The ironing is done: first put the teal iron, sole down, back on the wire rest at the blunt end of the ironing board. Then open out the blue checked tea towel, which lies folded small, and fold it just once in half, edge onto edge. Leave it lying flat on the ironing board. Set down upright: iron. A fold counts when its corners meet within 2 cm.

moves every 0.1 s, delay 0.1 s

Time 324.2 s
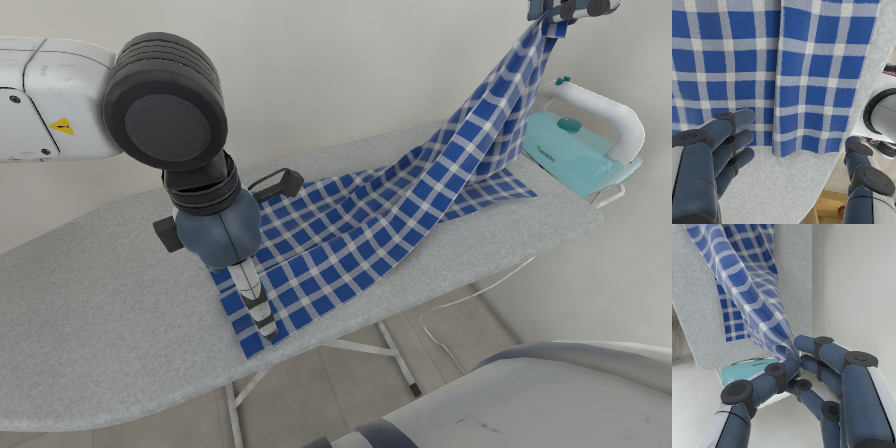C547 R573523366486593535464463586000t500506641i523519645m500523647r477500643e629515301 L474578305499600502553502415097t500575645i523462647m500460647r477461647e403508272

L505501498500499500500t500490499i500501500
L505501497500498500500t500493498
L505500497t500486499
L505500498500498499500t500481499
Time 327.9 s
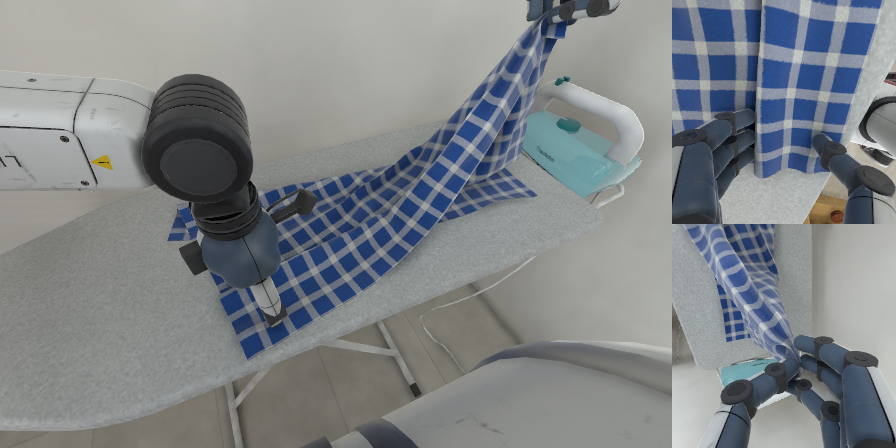C547 R573523366486593535464463586000t500506641i523519645m500523647r477500643e629515301 L478584303500600501557501418058t500539645i523463646m500463646r477463647e405510275

L500503501
hold
Lt500495500i500505501m500504501r500505500
L499502500t500499500m500504500r500505500
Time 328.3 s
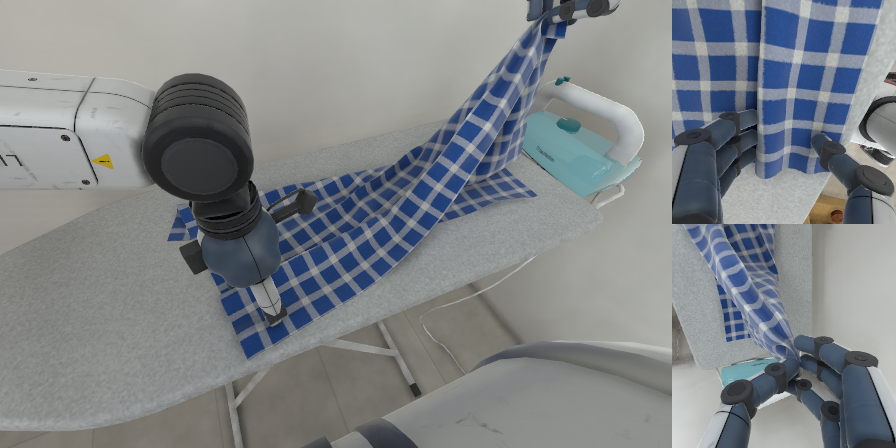C547 R573523366486593535464463586000t500506641i523519645m500523647r477500643e629515301 L478584303500600501557501418053t500538645i523467646m500467646r477464647e405510275

Li500505500m500505500
L500503500i500506500m500505500r500505500
L500503500i500506500m500505500r500505500
Li500506500m500505500r500505500
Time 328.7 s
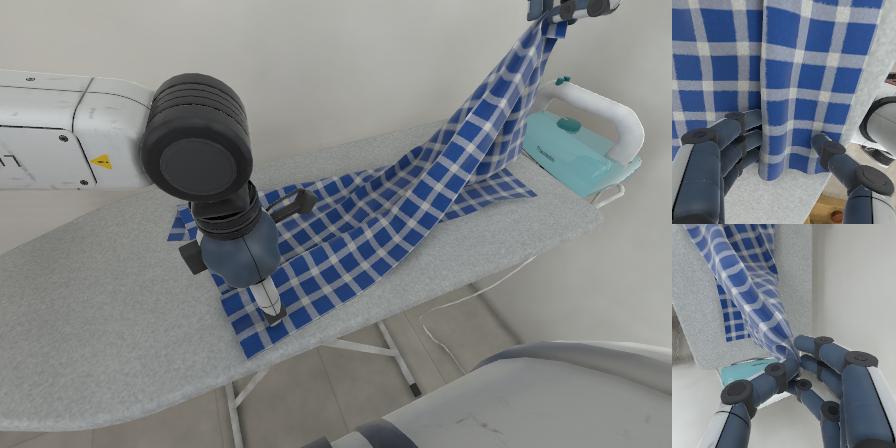C547 R573523366486593535464463586000t500506641i523519645m500523647r477500643e629515301 L478584303500600501557501418048t500538645i523472647m500472646r477467647e405510275

Li500506500m500505500r500505500
Li500506500m500505500r500505500
Li500506500m500505500r500506500
Li500506499m500505500
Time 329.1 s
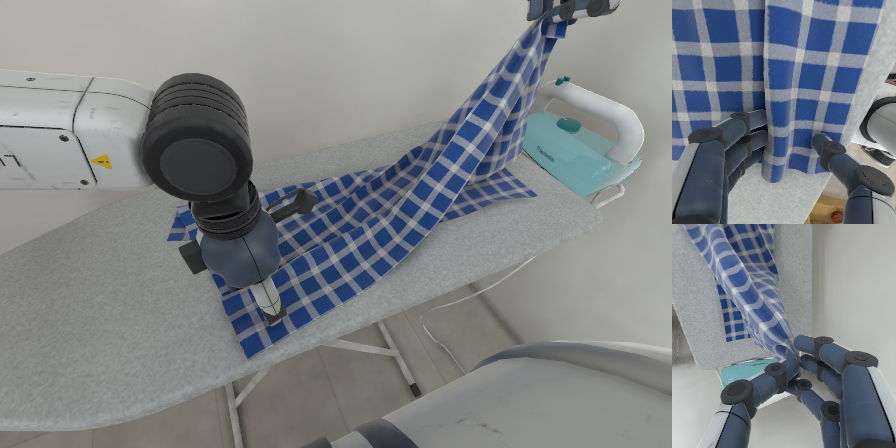C547 R573523366486593535464463586000t500506641i523519645m500523647r477500643e629515301 L478584303500600501557501418042t500538645i523476647m500478646r477470647e405510275

Li500507499m500505500r500506500
Lt500499500i500507499m500505500r500506500
Li500505500m500505500
Li500505500m500505500r500501500
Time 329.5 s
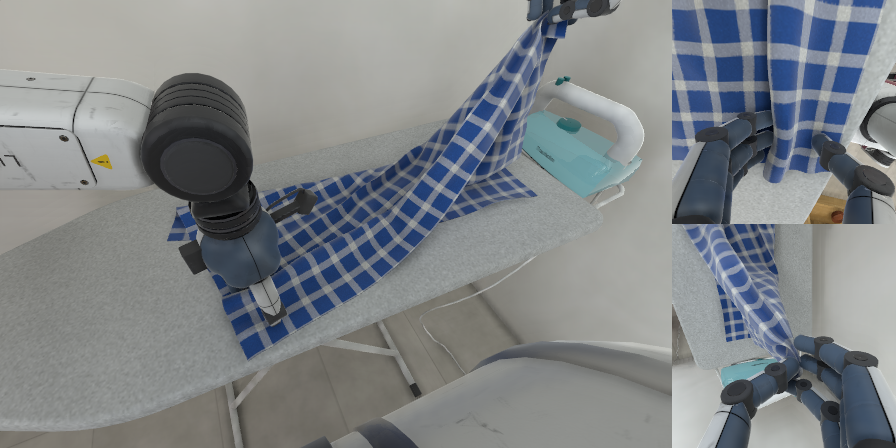C547 R573523366486593535464463586000t500506641i523519645m500523647r477500643e629515301 L478584303499600501557501418037t500538645i523483646m500484647r477472647e405510275

Li500505500m500505500
Li500505500m500505500
Li500505500m500505500
Li500505500m500505500
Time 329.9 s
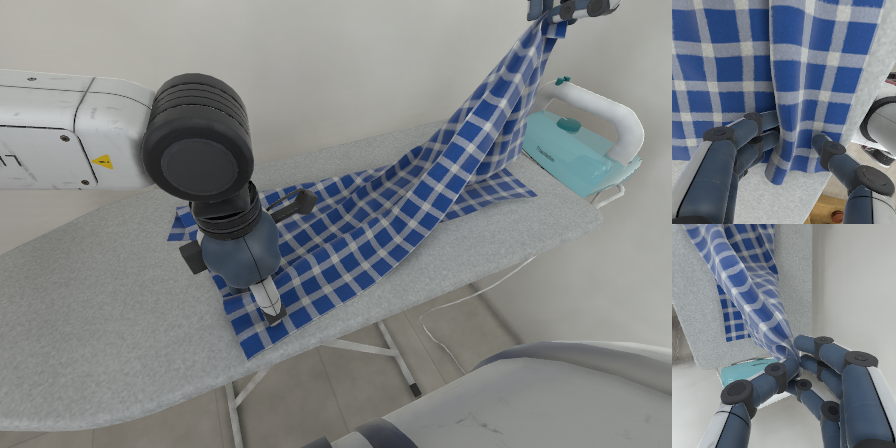C547 R573523366486593535464463586000t500506641i523519645m500523647r477500643e629515301 L478584303499600501557501418030t500538645i523489647m500490647r477472647e405510275

Li500505500m500505500
Li500505500m500505500
Li500505500m500505500
Li500506500m500506500
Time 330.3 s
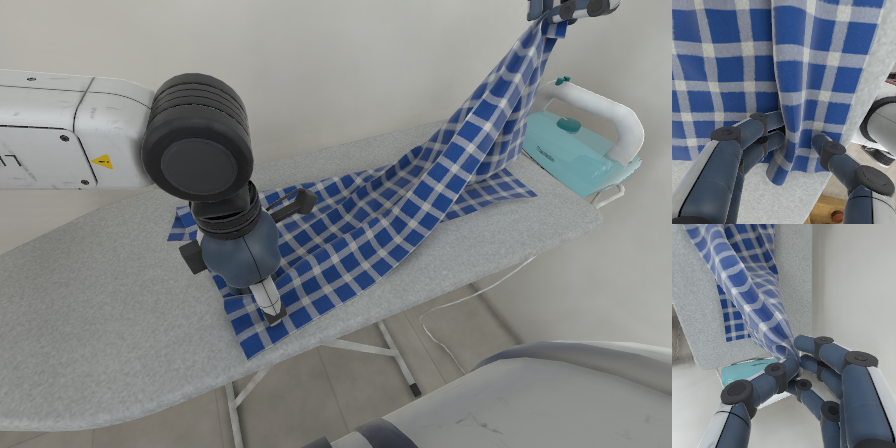C547 R573523366486593535464463586000t500506641i523519645m500523647r477500643e629515301 L478584303499600501557501418026t500538645i523494647m500494647r477473647e405510275

Li500506500
Lt500492499i500504498m500504498r500504499
Lt500484497i500507496m500507496r500509498
Lt500478495i500510495m500510495r500512497
Lm500509496
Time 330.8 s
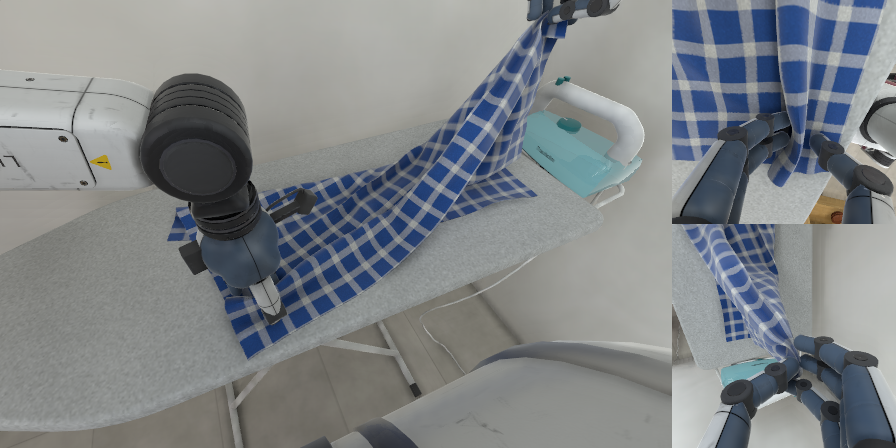C547 R573523366486593535464463586000t500506641i523519645m500523647r477500643e629515301 L478584303500600501557501418017t500534644i523499646m500499646r477476646e405510275

Lt500485496i500508497m500508497r500509498
Lt500489497i500505499m500506498r500508499
Lt500489497i500503499
Lt500488496r500504499
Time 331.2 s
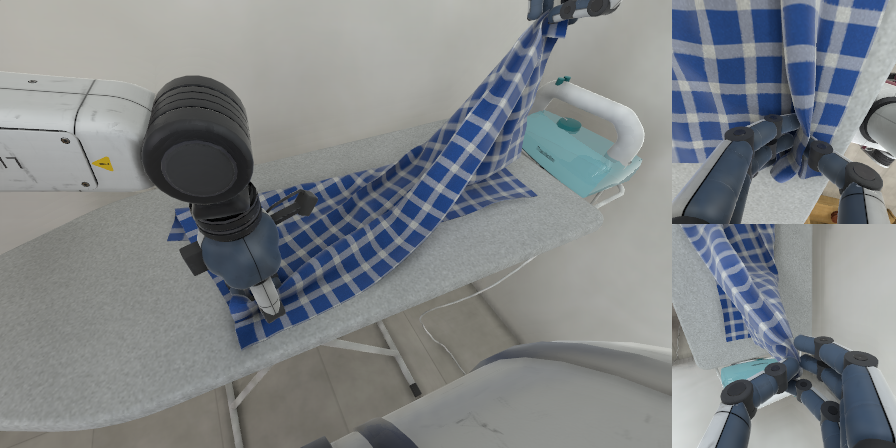C547 R573523366486593535464462586000t500506641i523519645m500523647r477500643e629515301 L478584303500600501557501418001t500522642i523508643m500503644r477487644e405510275

Lr500503499
Lt500488496
Lr500502500
hold
Lt500488496
hold
L499498501t500487496
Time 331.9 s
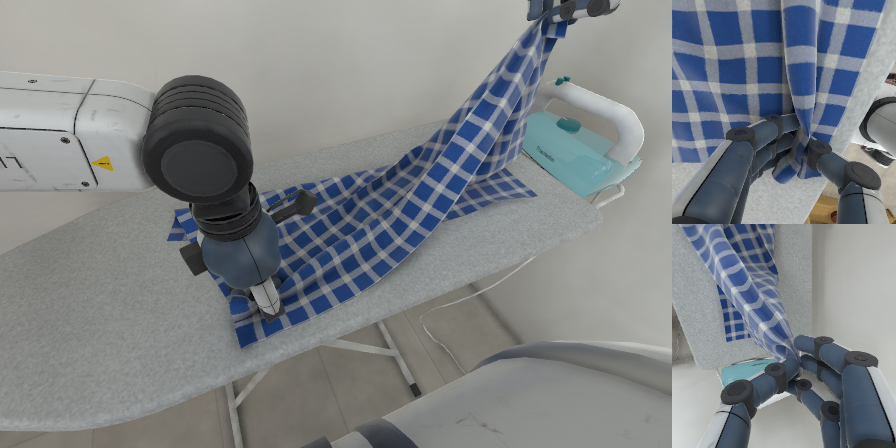C547 R573523366486593535464463586000t500506641i523519645m500523647r477500643e629515301 L478584303500600501557501418001t500522643i523508643m500503645r477491643e405510275

L497489501r500501500
L496481502
R499499499 L495475502r500502500
R499499500 L494473502t500489496m500509496
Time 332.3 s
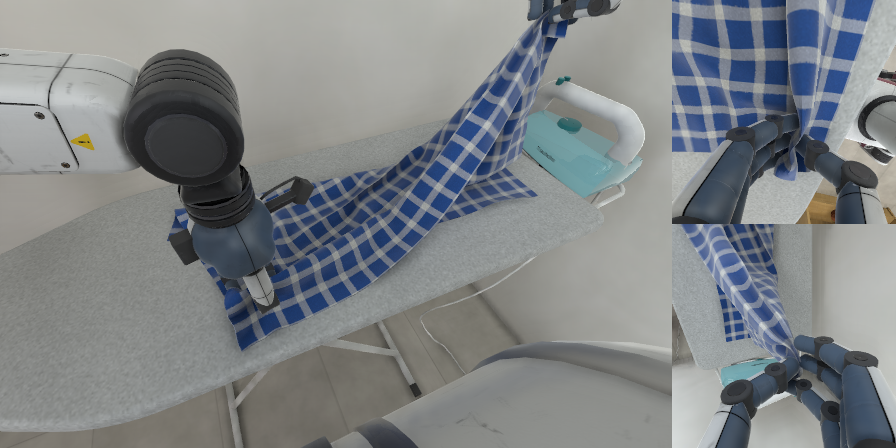C547 R573523366486593535464463586000t500506641i523519645m500523647r477500643e629515301 L477579303500600501557501418000t500519643i523508643m500501646r477492644e405508274

R499499500 L492472503501500501500
L490471503502501502500
R500499500 L487470503503502502500
R499499500 L483468503504503502500r500501500
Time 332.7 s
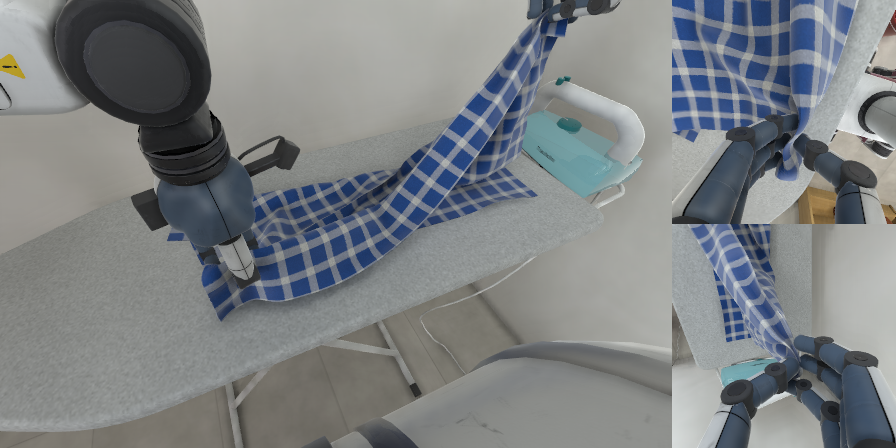C547 R573522365486593535464463586000t500506641i523519645m500523647r477500643e629514301 L473566304498600504556504417000t500518643i523508643m500500646r477493644e403502270

R499499500 L480468503505503503500
R499499500 L478468504506504504500
R500498500 L478468504506504504500
L478468504506504504500
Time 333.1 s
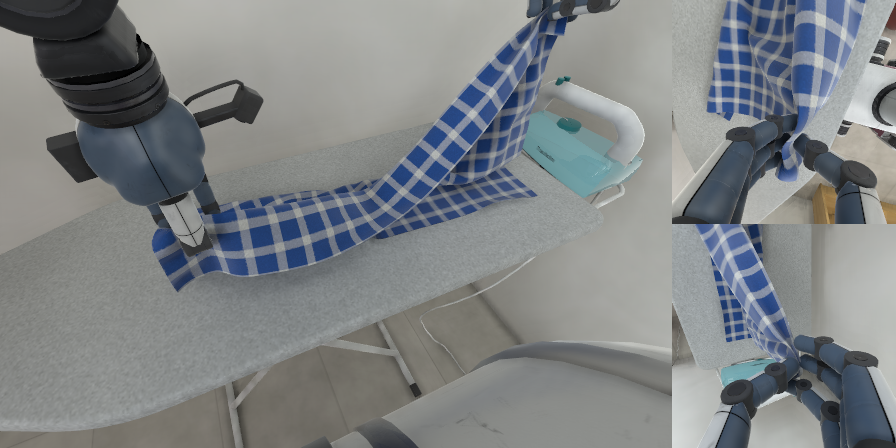C547 R573522366486593535464463586000t500506641i523519645m500523647r477500643e629514301 L465553306494599512551513415000t500518643i523508643m500500646r477494644e398496263

R499499500 L477468504506504504500
R499499500 L478467504506504504500
R499498500 L478467504506504504500
R499498500 L477468504506504504500
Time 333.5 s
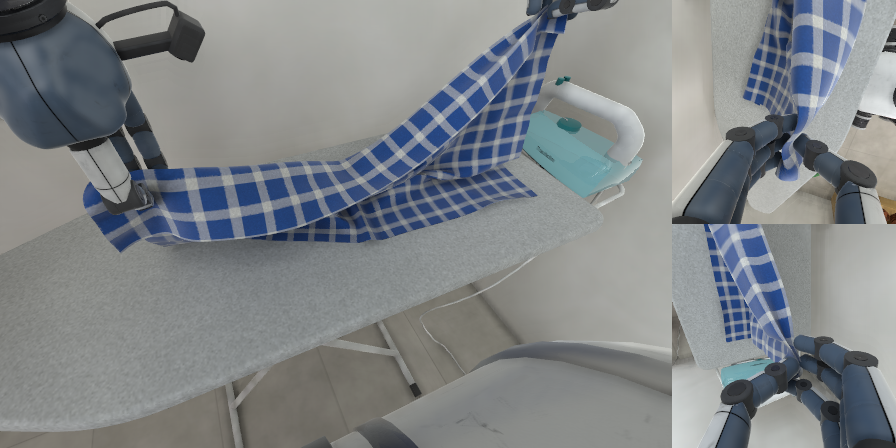C547 R573521366486593535464463586000t500506641i523519645m500523647r477500643e628514302 L455539308490597521545523414000t500518643i523508643m500500646r477494644e394490255

L477468504507504504500
R499499500 L478468504507504504500
R499498499 L478468504506504504500
R499493498501500501500 L482468503506503504500
